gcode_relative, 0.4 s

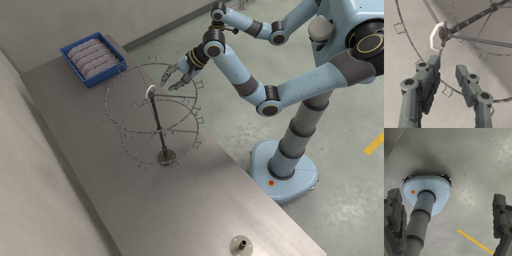R 516 -241 299, 0 0 -100, 0 -100 0, 104. L 661 297 581, 69 10 -72, -72 22 -66, 22. Camera 465 938 1268, 10 -56 -82, -99 -12 -4

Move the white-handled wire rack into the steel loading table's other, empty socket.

T1 G91 G1 X0.2 Y-0.2 Z-0.1
T2 G91 G1 X22.0 Y-22.6 Z-4.9 A3.9 B0.4 C-4.0 S22.3
